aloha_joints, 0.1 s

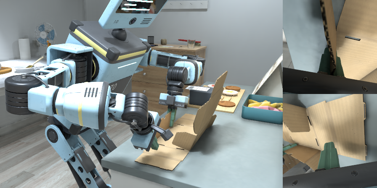R joints 115 79 -91 106 123 -68 19, 455 -333 43, 2 62 -78, -2 -78 -62, 0. L joints 112 16 -87 109 -99 73 3, 409 -66 18, 0 -34 -94, 100 -2 0, 3. Torso joints 357. Base. Camera 780 -1100 447, -42 87 -27, 90 44 1
[1.960, 0.274, -1.527, 1.909, -1.719, 1.272, 0.044, 0.02, 2.008, 1.380, -1.585, 1.844, 2.154, -1.188, 0.335, 0.00, 0.357, 0.000, 0.000, 0.000]

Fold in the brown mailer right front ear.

[1.953, 0.272, -1.531, 1.905, -1.722, 1.267, 0.037, 0.00, 2.002, 1.456, -1.576, 1.938, 2.121, -1.187, 0.363, 0.00, 0.356, 0.000, 0.000, 0.000]
